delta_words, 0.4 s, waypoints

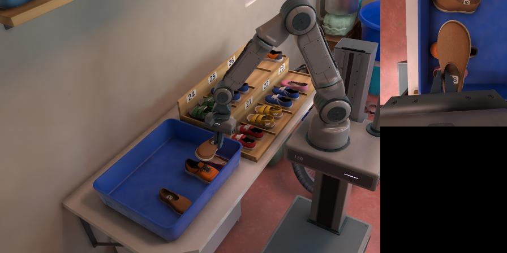R -6 933 1075, -17 98 -11, -87 -10 48, 5. Base. Camera 1076, -7 61 79, 99 12 0

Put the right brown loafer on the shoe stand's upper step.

R right 22 up 47 away 51 tipnear 2 cw 10 tipright 2 close 5 B500500500
